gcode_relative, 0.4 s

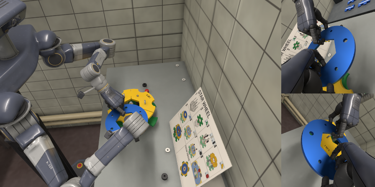R 454 -122 218, 10 4 -99, -27 96 1, 27, tips 15 19 108, 16 77 108, 6 45 63, -10 42 56, -22 42 51. L 374 5 218, 8 7 -99, -76 65 -2, 27, tips 14 -18 108, 16 -77 108, 6 -45 63, -10 -42 56, -22 -41 51. Base. Camera 519 -661 974, -2 72 -69, 100 -4 -7

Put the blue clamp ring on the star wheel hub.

T1 G91 G1 X-8.7 Y67.9 Z-6.1 A-0.2 B-0.1 C-10.9 S11.9
T2 G91 G1 X18.4 Y80.3 Z-5.6 A0.2 B0.2 C-11.2 S12.1
T2 M100 (thumb) 1.9 -0.6 -1.1
T2 M100 (little) -0.4 -1.0 0.1
